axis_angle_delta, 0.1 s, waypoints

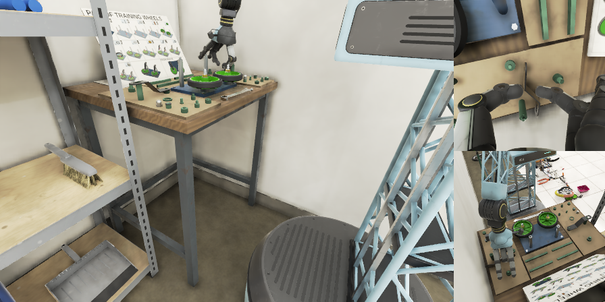R 713 -399 858, 15 -4 -99, 95 -28 16, 22, tips 0 -24 157, 30 125 157, 0 21 160, -30 124 157. Base. Camera 149 586 1012, 40 -78 -49, -88 -48 3

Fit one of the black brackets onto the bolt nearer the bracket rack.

position: -0.2 0.2 -1.6; thumb: 0.0 0.1 0.0; index: 0.0 0.0 0.0; middle: 0.0 -0.1 0.0; ring: 0.0 -0.1 0.1
base: 0.1 0.0 0.0
